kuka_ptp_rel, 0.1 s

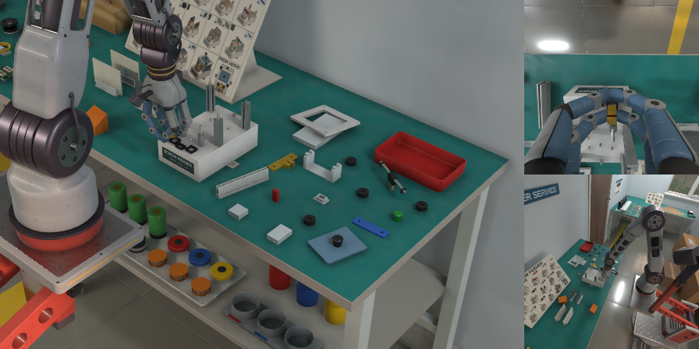R joints -10 17 141 -3 20 -78, 645 58 93, 4 -1 -100, -2 100 -1, 0, tips 18 -7 142, 18 3 140, -18 11 143, -18 -11 143. Torso joints 355. Base. Camera -389 -1053 1100, 62 51 -59, 64 -76 2

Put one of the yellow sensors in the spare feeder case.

PTP_REL {A1 -0.49, A2 -0.57, A3 1.23, A4 -2.49, A5 -2.25, A6 3.38}
